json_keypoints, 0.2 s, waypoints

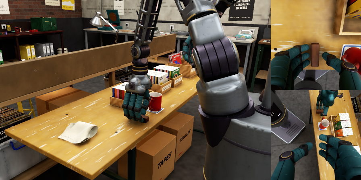R 604 -2 299, -14 44 -89, 78 60 18, 25, tips 0 -28 232, 37 25 235, 0 25 234, -37 25 235. L 471 353 35, 1 0 -100, 71 -70 1, 53, tips 0 41 232, 37 -39 235, 0 -40 234, -37 -39 234. Camera -665 612 580, 92 -19 -33, -20 -98 1
{"right": {"points": [620.7, -54.7, 405.3, 587.0, -15.4, 294.8, 621.7, 11.4, 302.7], "thumb": [0.0, -27.7, 231.7], "index": [36.8, 24.8, 235.0], "middle": [0.0, 25.2, 234.5], "ring": [-36.8, 24.6, 234.6]}, "left": {"points": [470.2, 353.0, 155.4, 496.7, 327.2, 35.6, 445.1, 378.1, 35.2], "thumb": [0.0, 41.2, 231.9], "index": [36.8, -39.3, 234.9], "middle": [0.0, -39.6, 234.3], "ring": [-36.8, -39.0, 234.3]}}

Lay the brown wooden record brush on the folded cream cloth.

{"right": {"points": [620.4, -54.6, 404.5, 586.7, -14.9, 294.1, 621.4, 12.0, 302.2], "thumb": [0.0, -27.6, 232.1], "index": [36.9, 26.0, 234.9], "middle": [0.0, 25.7, 234.4], "ring": [-36.9, 24.3, 234.7]}, "left": {"points": [471.0, 351.5, 155.6, 495.1, 329.1, 35.4, 447.5, 376.3, 35.8], "thumb": [0.0, 37.2, 231.9], "index": [36.9, -34.3, 234.9], "middle": [0.0, -36.6, 234.3], "ring": [-36.9, -36.0, 234.3]}}
